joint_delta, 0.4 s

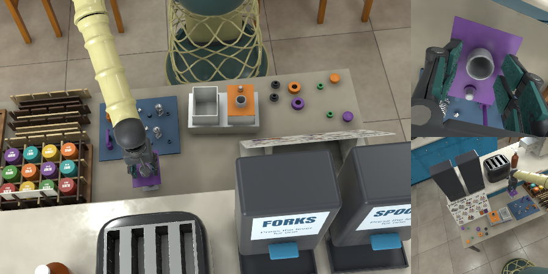R joints 128 17 25 68 -33 -68 12, 931 -249 927, 1 0 -100, 9 -100 0, 52. Torso joints 481. Camera 1534 -13 2289, -46 -3 -89, 5 100 -5

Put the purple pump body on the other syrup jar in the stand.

R494500497506499513502500
